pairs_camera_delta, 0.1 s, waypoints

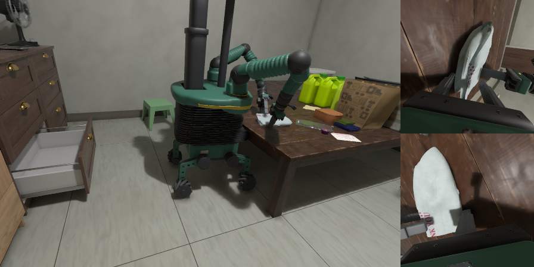R 460 -53 1328, -10 67 73, 9 74 -67, 0. L 451 -130 1431, -6 90 -42, 4 -42 -91, 69. Base. Camera 952, 7 -90 -42

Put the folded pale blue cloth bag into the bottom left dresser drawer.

R: position x=+0 y=+0 z=+0 rotation rx=-0.2 ry=+0.2 rz=-0.4 grip=+1 | L: position x=-1 y=+6 z=-8 rotation rx=-0.2 ry=+1.3 rz=-0.7 grip=-40 | base forward=+1 left=+0 turn_left=+0.0
